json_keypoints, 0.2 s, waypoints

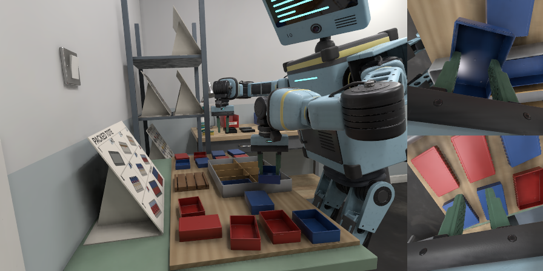R 413 -255 174, 0 0 -100, 99 -14 0, 29. L 344 194 93, 0 0 -100, 93 -36 0, 40. Base. Camera 610 909 344, -8 -98 -16, -99 9 -5
{"right": {"points": [413.2, -254.9, 293.9, 388.3, -251.7, 174.0, 437.2, -258.4, 173.8]}, "left": {"points": [343.5, 193.3, 212.8, 371.7, 183.0, 92.8, 315.6, 204.5, 92.8]}, "base": [0.0, 0.0, 0.000]}

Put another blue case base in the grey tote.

{"right": {"points": [413.4, -254.9, 293.6, 388.5, -251.6, 173.7, 437.4, -258.3, 173.5]}, "left": {"points": [356.6, 176.4, 213.8, 385.0, 160.9, 93.8, 328.5, 192.8, 93.8]}, "base": [0.0, 0.3, 0.000]}
